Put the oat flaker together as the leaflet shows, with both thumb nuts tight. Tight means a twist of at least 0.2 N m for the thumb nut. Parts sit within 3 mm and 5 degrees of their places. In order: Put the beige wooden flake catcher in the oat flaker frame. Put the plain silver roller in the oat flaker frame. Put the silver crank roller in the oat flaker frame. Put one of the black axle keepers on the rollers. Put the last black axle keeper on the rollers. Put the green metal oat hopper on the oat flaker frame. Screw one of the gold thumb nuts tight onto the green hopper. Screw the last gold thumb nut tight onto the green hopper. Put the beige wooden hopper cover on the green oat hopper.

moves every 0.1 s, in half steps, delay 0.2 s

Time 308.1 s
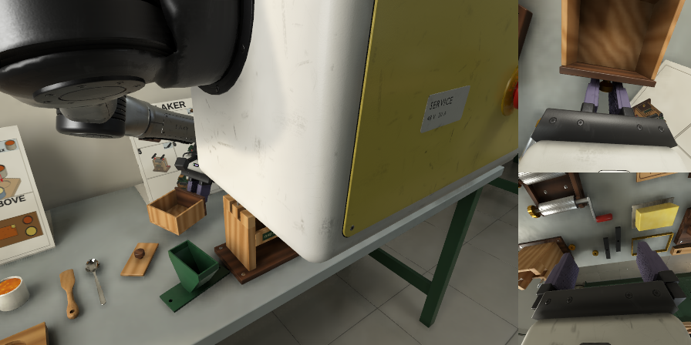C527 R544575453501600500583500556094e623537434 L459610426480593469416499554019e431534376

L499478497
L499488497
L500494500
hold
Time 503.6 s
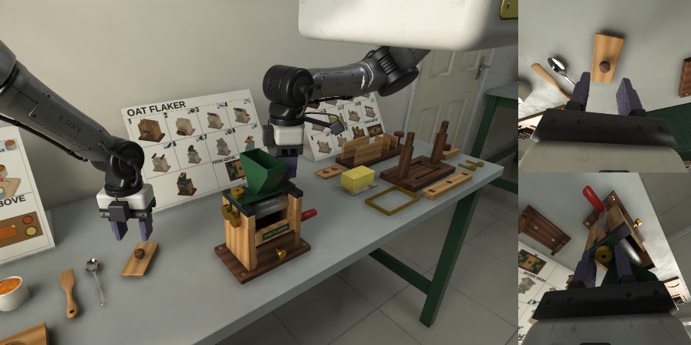C527 R514579401500600500517500401032e580532450 L434608386500600499600500497044e412498338

R499498502498396499500
R500500500498396499500
R500500500500396500500
R500498500500398500500
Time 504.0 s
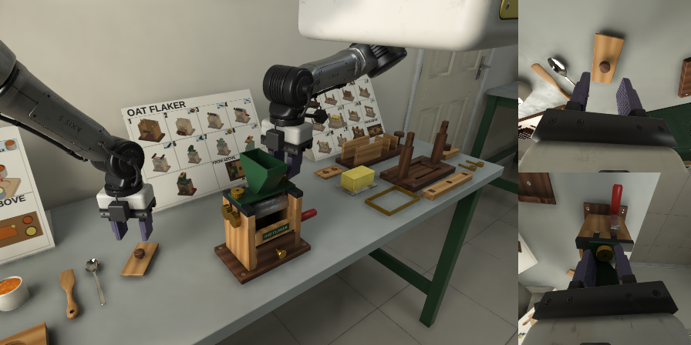C527 R514579401500600500587500451032e572520458 L434608386500600499600500497044e412498338

R500498500500396500500
R499500497498396499500
R498500499498396499500
R499498502500396500500
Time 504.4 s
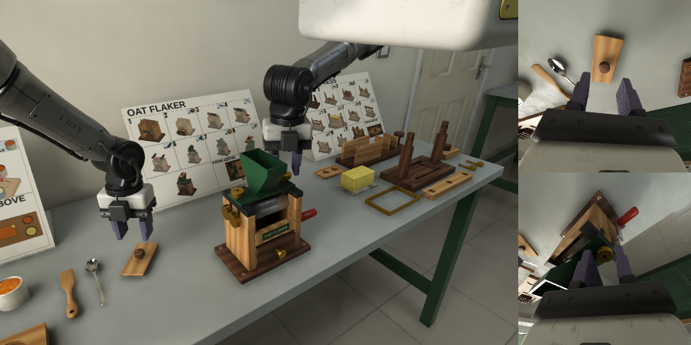C527 R515579402500600500599500517032e567512461 L434608386500600499600500497044e412498338

R500498500500396500500
R501500498500396500500
R500500500500396500500
R499500497500396500500
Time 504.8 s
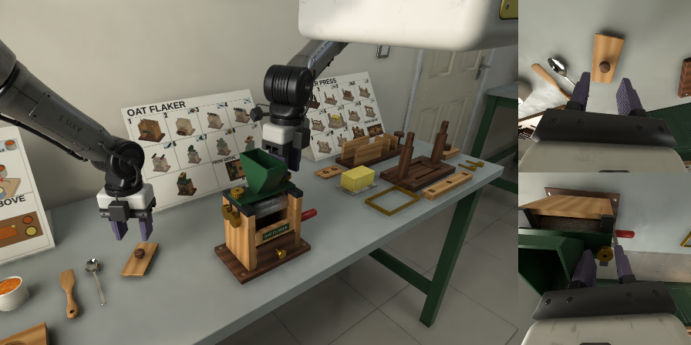C527 R515579402501600500550499587031e558500463 L434608386500600499600500497044e412498338

R498500499500396500500
R500500500500402500500
R500498500500422500500
R500498500501446498500
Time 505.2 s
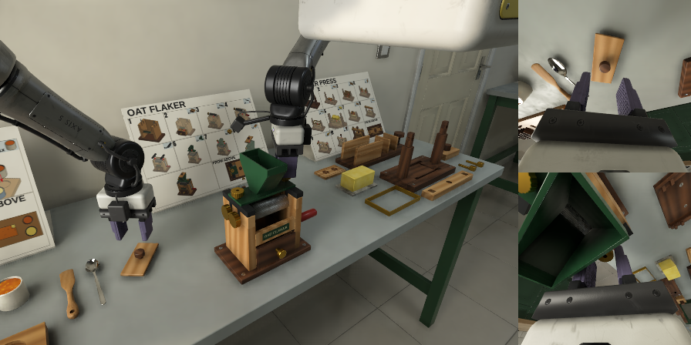C527 R515579402500600501474499597032e549490462 L434608386500600499600500497044e412498338

R502500501501474498500
R500502500
R500506500
R500510500
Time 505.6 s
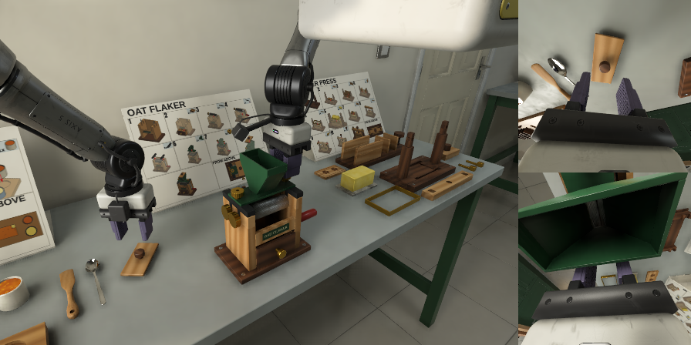C527 R515579402500600501444499583032e546486460 L434608386500600499600500497044e412498338

R500512500
R500510500
R500506500
hold
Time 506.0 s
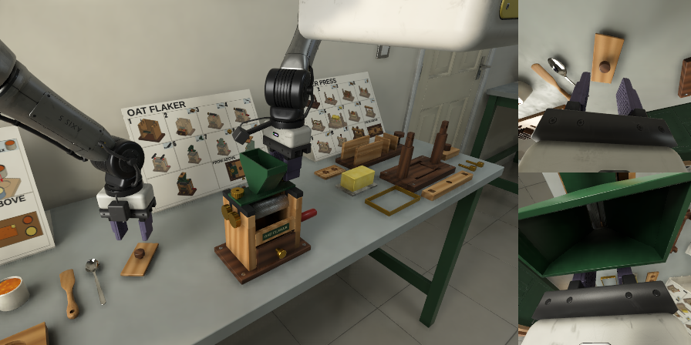C527 R515581402500600501444499583032e546487460 L434608386500600499600500497044e412498338

hold
R500500500500500500497
hold
hold
R500500500500500500497
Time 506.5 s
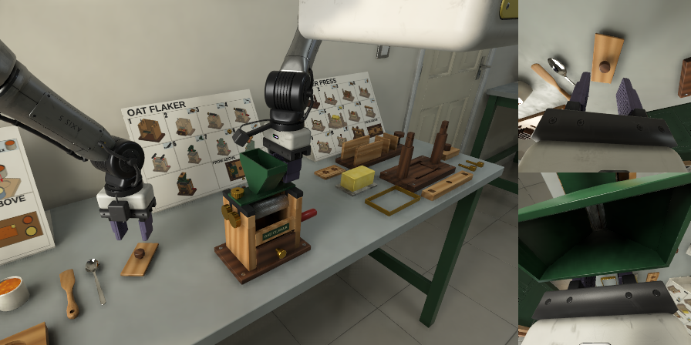C527 R515582402500600501444499583032e546488460 L434608386500600499600500497044e412498338

hold
R500500500500500500497
hold
R500500500500500500497
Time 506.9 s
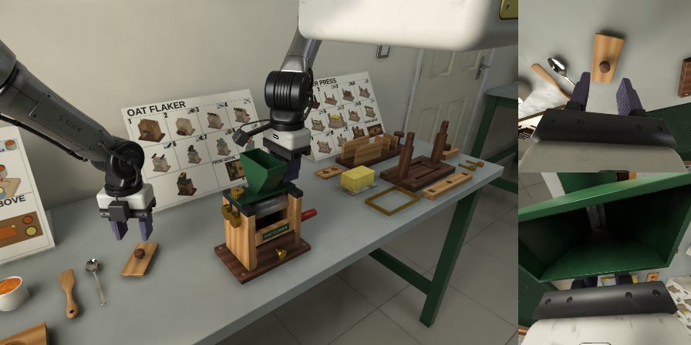C527 R515582402500600501444499583025e546488460 L434608386500600499600500497044e412498338

hold
hold
R500500500500500500497
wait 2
R500500500500506500500
R500500500500522500500
R500502500500542500500
R500502500500566500500
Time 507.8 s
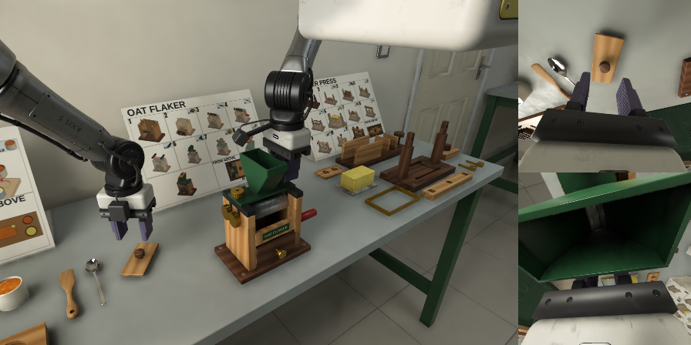C527 R515582402500600501447499585025e547489460 L434608386500600499600500497044e412498338

R500502500500582500500
R500502500500588500500
R500500500499590502500
R501500498499590502500
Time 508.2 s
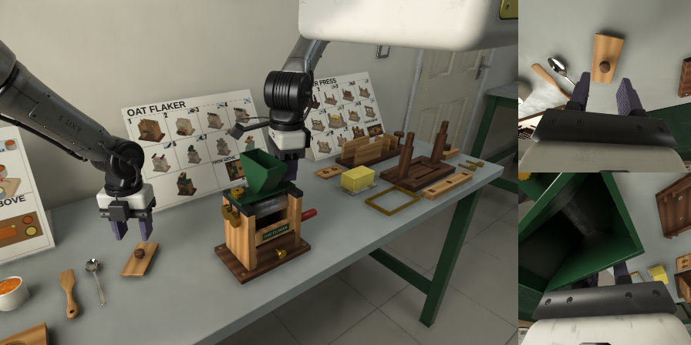C527 R515582402501600501488499599025e552494462 L434608386500600499600500497044e412498338

R501502498500590500500
R501502498500590500500
R501502498500590500500
R501500498498588499500
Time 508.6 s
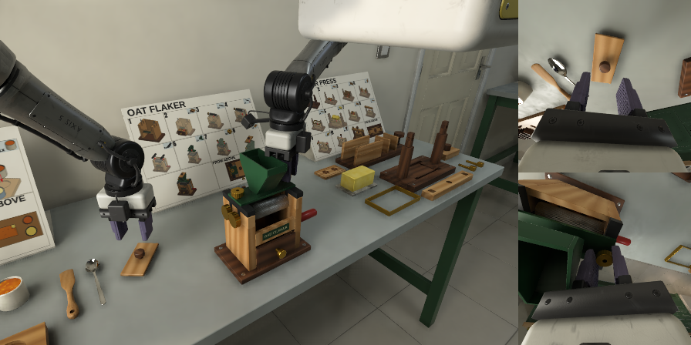C527 R515582402501600501560499580025e561506462 L434608386500600499600500497044e412498338

R501500498497588501500
R501502498499590502500
R499502497500590500500
R499502497500588500500
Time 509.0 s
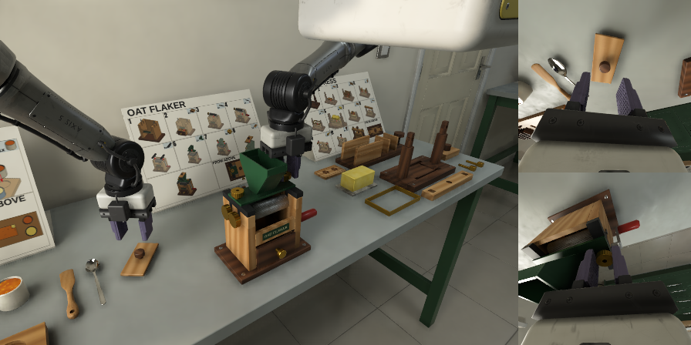C527 R515582402500600500597500526025e568515460 L434608386500600499600500497044e412498338

R499500497500588500500
R499500497500590500500
R498500499499590502500
R498502499499588502500
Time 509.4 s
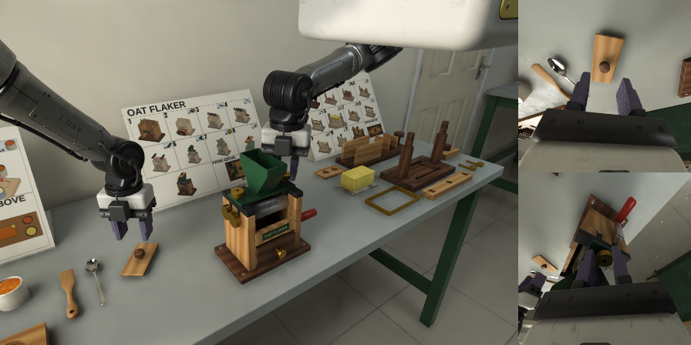C527 R515582402501600500592499460025e574524456 L434608386500600499600500497044e412498338

R498500499500588500500
R498500499500590500500
R498500499499590502500
R498500499499588502500
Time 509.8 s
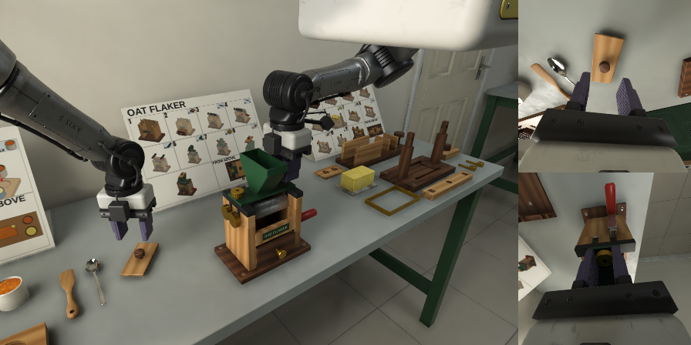C527 R515582401500600500547500412025e580532450 L434608386500600499600500497044e412498338

R498502499500588500500
R498500499500590500500
R498500499500590500500
R498500499500588500500
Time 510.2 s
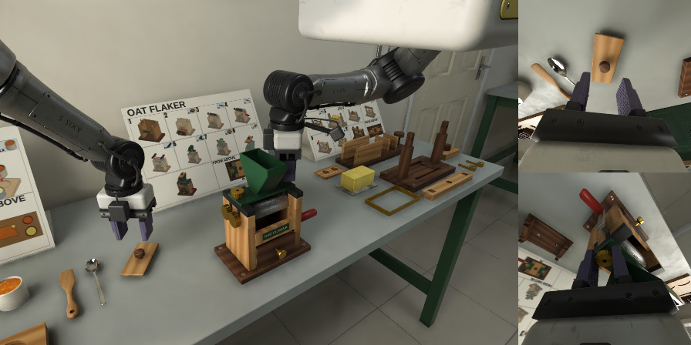C527 R515582401500600500490500401025e584538445 L434608386500600499600500497044e412498338

R498502499500582500500
R498502499500566500500
R500500500500546500500
R500500500500524500500
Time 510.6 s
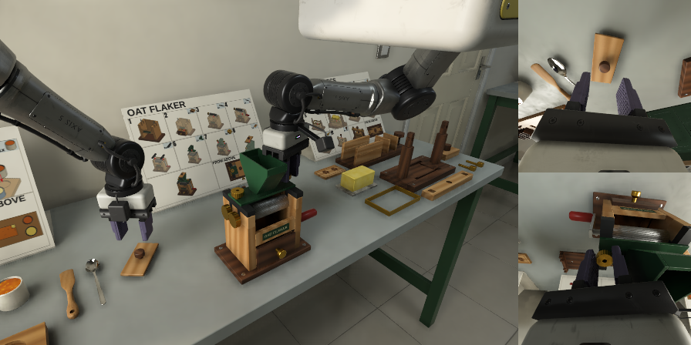C527 R515582401500600500427500432025e588547434 L434608386500600499600500497044e412498338

hold
hold
R500500500500498500507
hold
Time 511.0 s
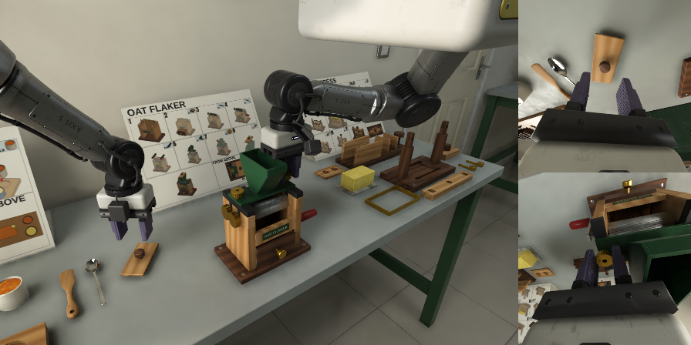C527 R515582401500600500417500444025e589548433 L434608386500600499600500497044e412498338

hold
hold
hold
R499494502
R499486502e494492513
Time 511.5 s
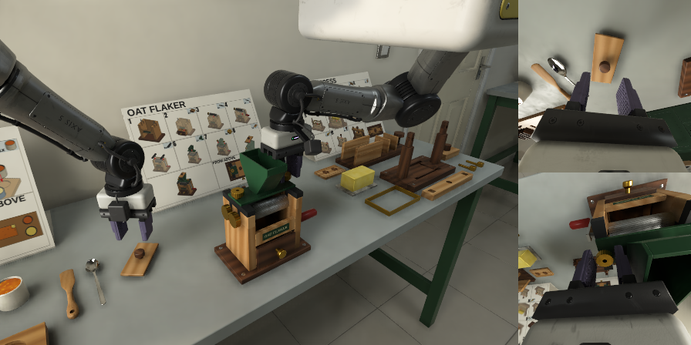C527 R515582401500600500417500444032e589548433 L434608386500600499600500497044e412498338

R500486500
R500490500
R501494498500486500500
R500496500500464500500
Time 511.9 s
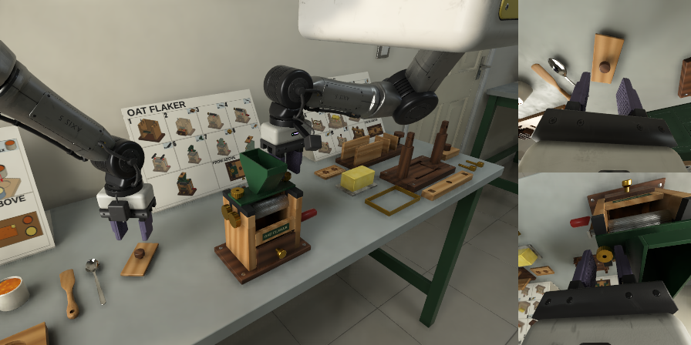C527 R515579402500600500417500444032e588547435 L434608386500600499600500497044e412498338

R500500500500436500500
R500500500500410500500
R499500502500398500500
R498500499500396500500
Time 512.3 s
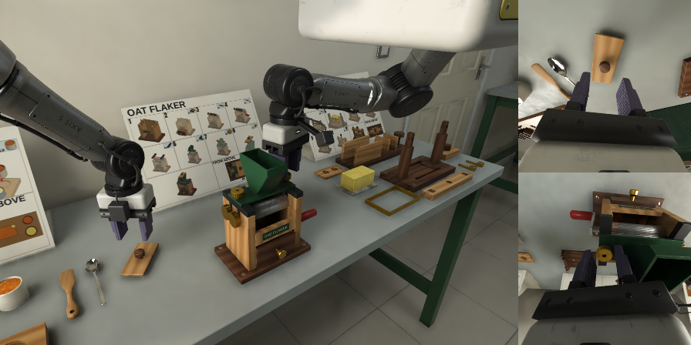C527 R515579402500600500450500413031e585542441 L434608386500600499600500497044e412498338

R499500497500396500500
R500500500500396500500
R499498502498396499500
R500498500498396499500
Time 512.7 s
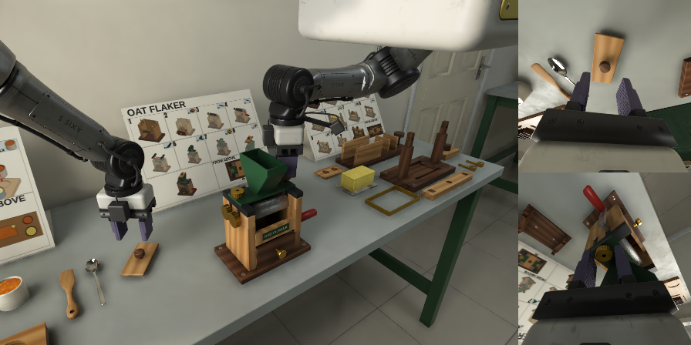C527 R514579401500600500517500401032e581535448 L434608385500600499600500497044e412498338

R500498500500398500500
R500500500500398500500
R500500500498396499500
R500500500498396499500
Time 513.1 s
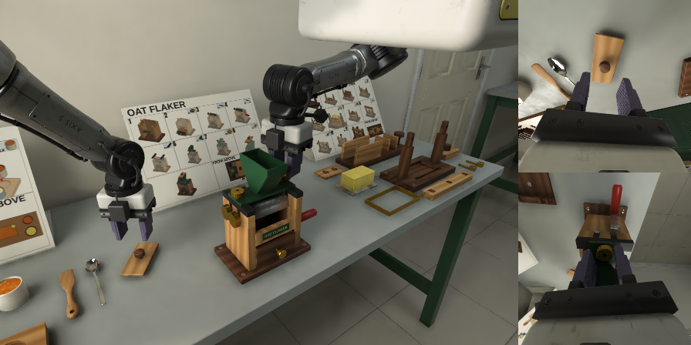C527 R515579401500600500587500450032e573522457 L434608386500600499600500497044e412498338

R500500500500396500500
R499500497500396500500
R499500497498396499500
R499498502498396499500
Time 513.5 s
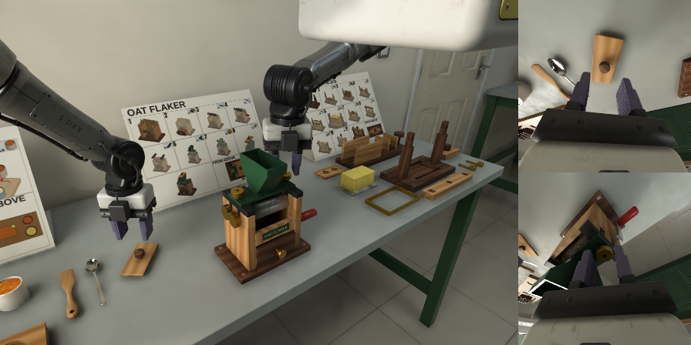C527 R515579401500600500597500526032e567512461 L434608386500600499600500497044e412498338

R499498502500396500500
R500500500500396500500
R501500498500396500500
R498500499500394500500
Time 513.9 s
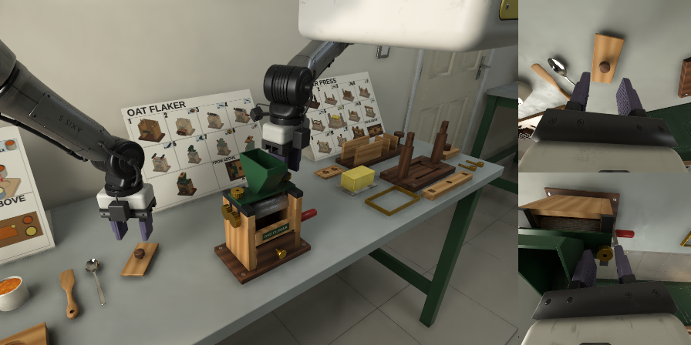C527 R515579402501600500550499587031e559502463 L434608386500600499600500497044e412498338

R498500499500396500500
R500500500500398500500
R502500501500412500500
R500500500500432500500
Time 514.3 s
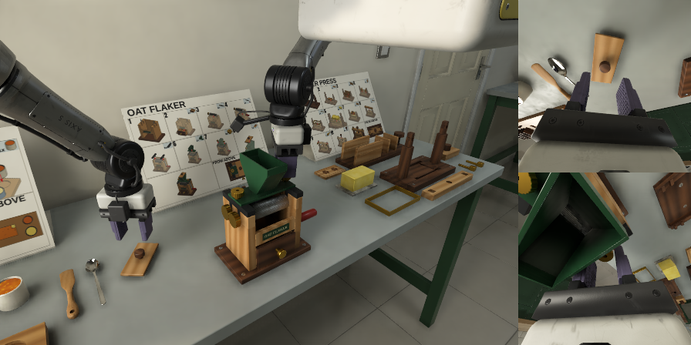C527 R515579402500600501474499597032e551492462 L434608386500600499600500497044e412498338

R500498500501460498500
hold
R500504500500498500500
R500508500
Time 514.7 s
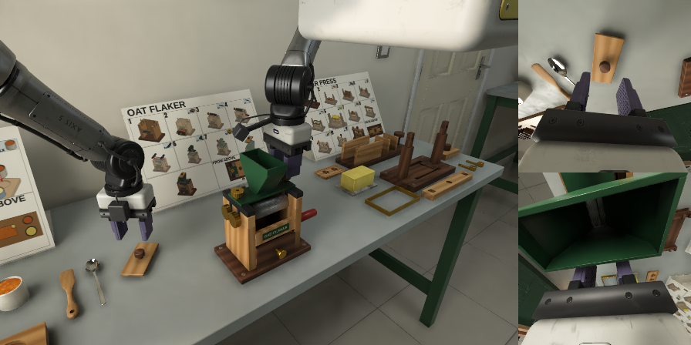C527 R515579402500600501444499583032e547487461 L434608386500600499600500497044e412498338

R500510500
R498512499
hold
R500504500
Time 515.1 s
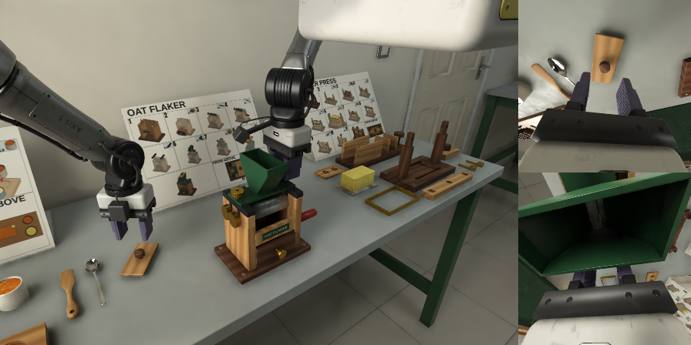C527 R515581402500600501444499583032e547489460 L434608386500600499600500497044e412498338

R502500501500500500497
hold
R500500500
hold
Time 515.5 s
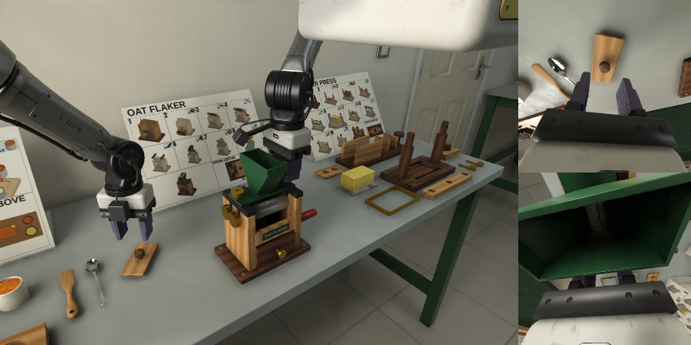C527 R515581402500600501444499583032e547489460 L434608386500600499600500497044e412498338

R500500500500500500497
hold
R500500500500500500497
hold
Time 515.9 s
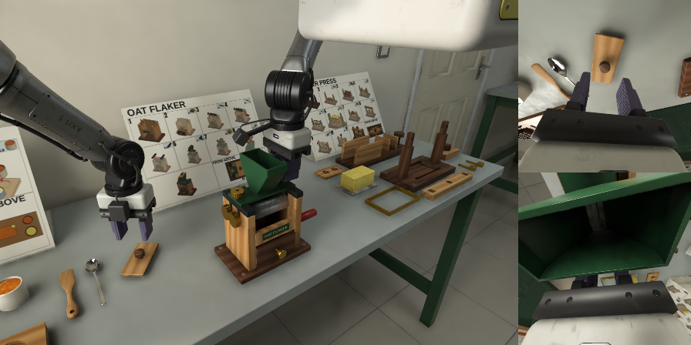C527 R515581402500600501444499583026e547489460 L434608386500600499600500497044e412498338

R500500500500500500497
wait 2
R500500500500506500497
R500500500500522500500
R500502500500542500500
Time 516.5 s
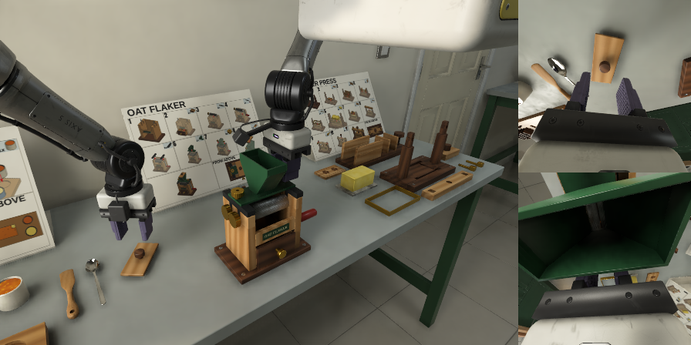C527 R515581402500600501445499583025e547489460 L434608386500600499600500497044e412498338

R500502500500566500500
R500502500500584500500
R500502500500590500500
R500500500499590502500
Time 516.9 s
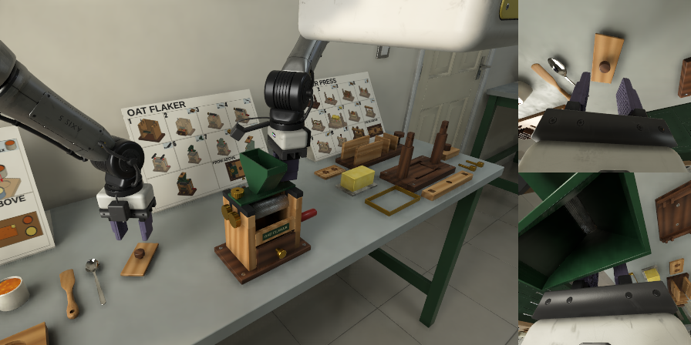C527 R515581402500600501480499598025e551493461 L434608386500600499600500497044e412498338

R500500500499590502500
R500502500500588500500
R500502500498588499500
R500502500497590501500
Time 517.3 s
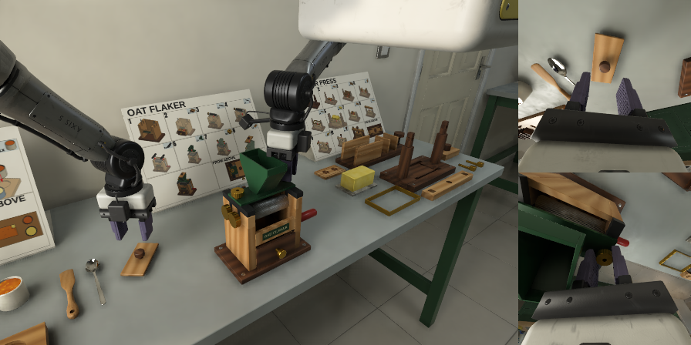C527 R515581402500600501545499589025e558502462 L434608386500600499600500497044e412498338

R500500500499590502500
R500500500500590500500
R500502500500590500500
R500502500500588500500
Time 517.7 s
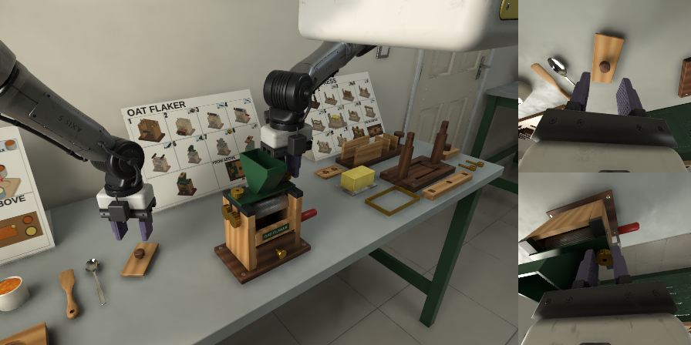C527 R515581402501600500591500541025e566511461 L434608385500600499600500497044e412498338

R500502500500588500500
R500500500500590500500
R500500500500590500500
R498500499500588500500
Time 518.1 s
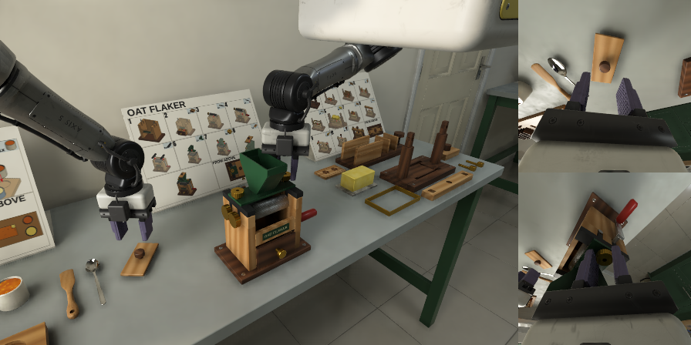C527 R515581401500600499595499467025e573522457 L434608385500600499600500497044e412498338

R498502499500588500500
R498502499500588500500
R500502500500590500500
R500500500499590502500
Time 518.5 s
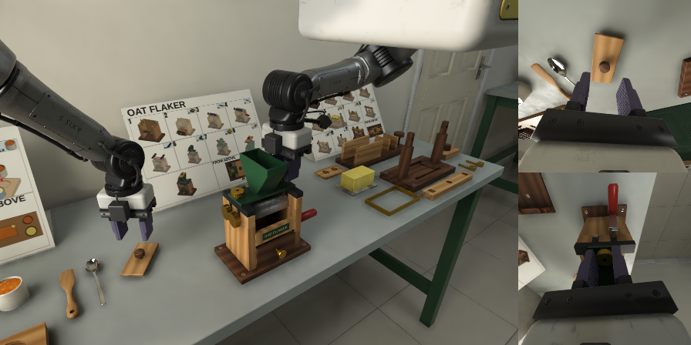C527 R515581401500600499554499416025e579531451 L434608386500600499600500497044e412498338

R498500499499588502500
R498500499500588500500
R498500499500590500500
R498502499500590500500
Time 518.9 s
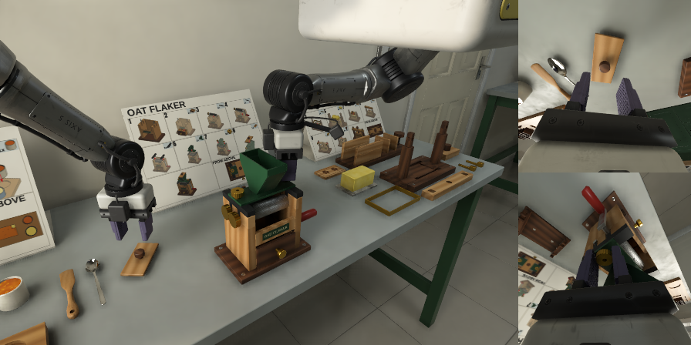C527 R515581401500600499498499400025e583537446 L434608386500600499600500497044e412498338

R500500500500588500500
R500500500500582500500
R500500500500566500500
R500502500500546500500
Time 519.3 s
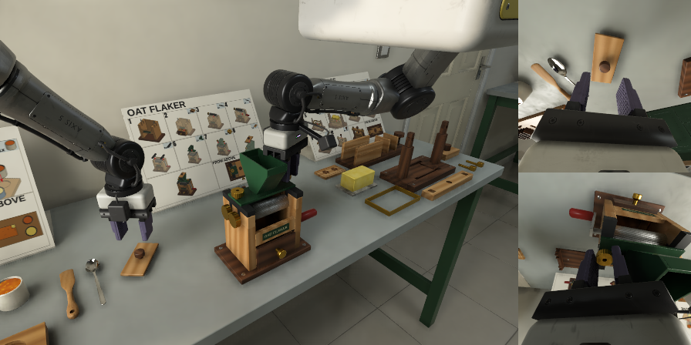C527 R514581402499600500436499423025e587545438 L434608385500600499600500497044e412498338

R500502500500522500500
hold
R500502500500500500500
hold
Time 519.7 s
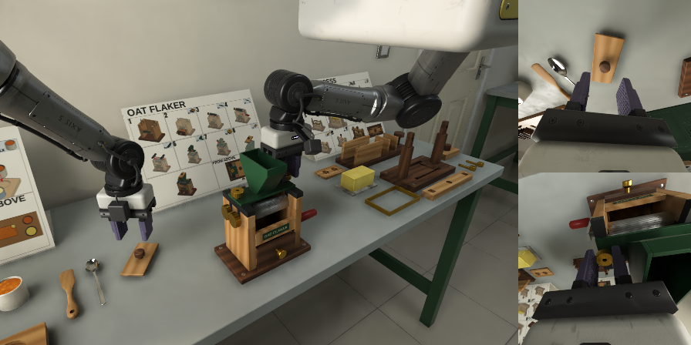C527 R514582402499600500417499444025e589549432 L434608386500600499600500497044e412498338

R500502500500500500507
hold
hold
hold
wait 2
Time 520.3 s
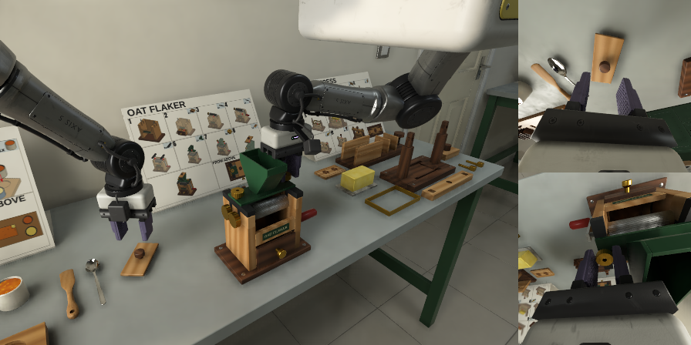C527 R514582402499600500417499445032e589549432 L434608386500600499600500497044e412498338

R500496500
R500490500e494494508
R499488502e492488516
R499490502e492486519
R500492500500492500500e491482525
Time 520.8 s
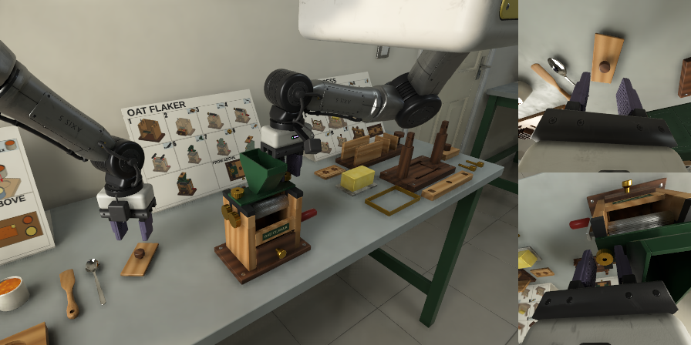C527 R514580402499600500417499444032e588547434 L434608386500600499600500497044e412498338

R501496498500474500500e483466544
R500498500500450500500e471446565
R499500502500422500500e467440564
R500500500500404500500
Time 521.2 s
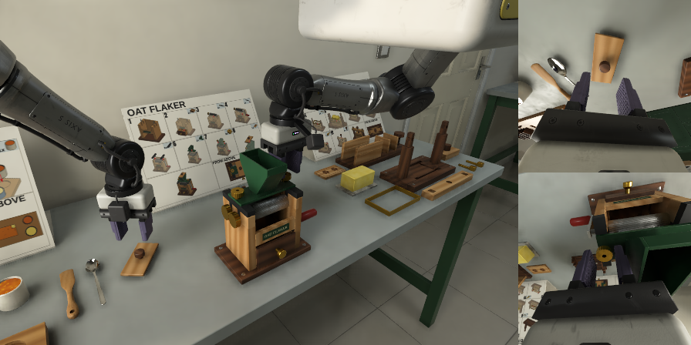C527 R514579401499600500425500433032e584540443 L434608385500600499600500497044e412498338

R501500498500396500500
R499500497498396499500
R500500500498396499500
R499500502500396500500
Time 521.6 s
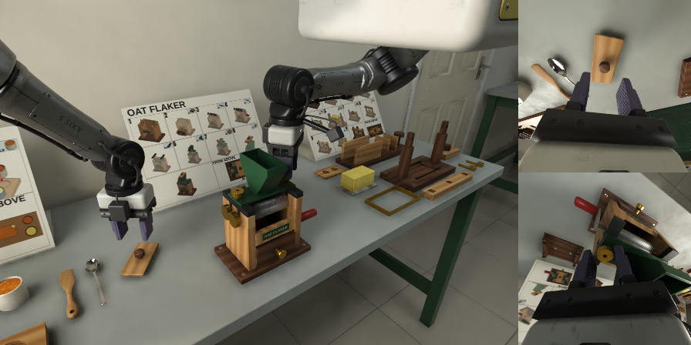C527 R515579401499600500478500402032e580532451 L434608386500600499600500497044e412498338

R500498500500396500500
R500498500500396500500
R500500500500396500500
R500500500500396500500e473460516
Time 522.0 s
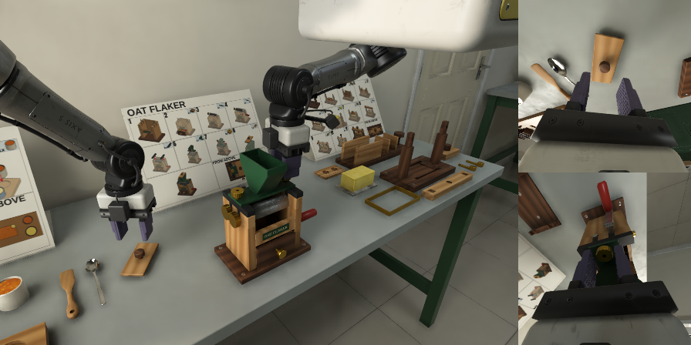C527 R515579401500600500561500421032e572520458 L434608386500600499600500497044e412498338

R499498502500396500500
R500498500498396499500
R500500500500396500500
R499500497500396500500
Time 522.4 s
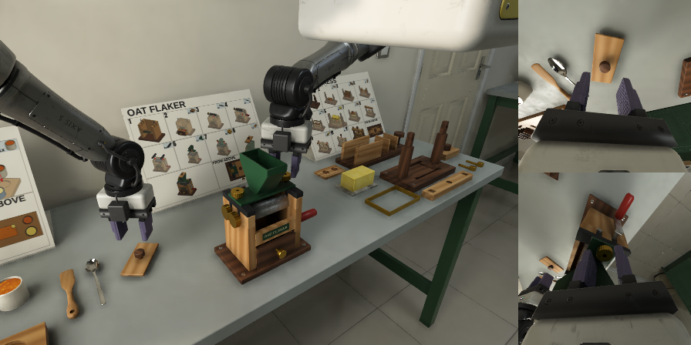C527 R515579402500600500599500488032e566510461 L434608386500600499600500497044e412498338

R500500500500396500500
R499498502500396500500
R500500500501398498500
R499500497501396498500
